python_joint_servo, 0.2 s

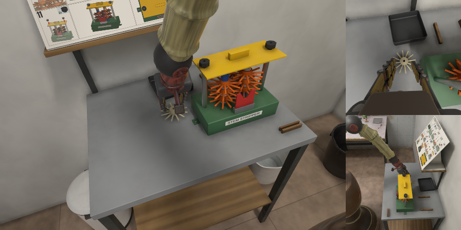R joints -22 13 58 79 -79 12 99, 653 187 79, 49 -2 -87, -3 -100 1, 49. Torso joints 256. Base. Camera 125 263 545, 70 -9 -71, -24 -97 -11
arm.servo_j([-0.376, 0.220, 1.014, 1.384, -1.385, 0.204, 1.734])
arm.gripper.move(0.049)
torso.move(0.256)
base.move(0.000, 0.000, 0.000)

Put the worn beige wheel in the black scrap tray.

arm.servo_j([-0.353, 0.145, 1.185, 1.278, -1.524, 0.148, 1.768])
arm.gripper.move(0.052)
